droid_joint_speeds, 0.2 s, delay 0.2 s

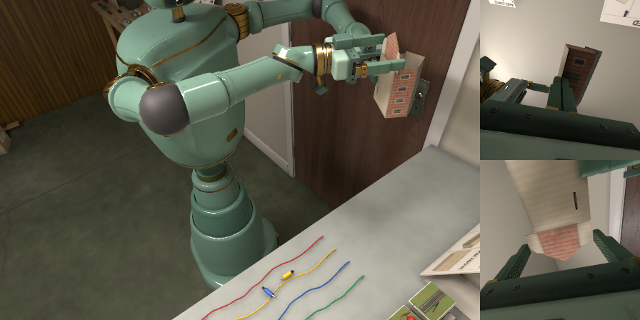R joints 116 26 -104 105 23 -49 -65, 585 36 1390, 83 56 0, -56 83 0, 110. L joints 91 53 -91 107 27 4 59, 561 87 1298, 55 -83 0, 83 55 0, 1. Torso joints 436. Base. Camera 726 -660 1737, -48 56 -68, 83 55 -13

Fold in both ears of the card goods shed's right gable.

[0.00, 0.01, 0.00, 0.01, 0.00, 0.00, 0.00, 0.00, 0.00, 0.00, 0.00, 0.01, 0.00, -0.01, 0.00, 1.00, 0.000, 0.000, 0.000, 0.00]
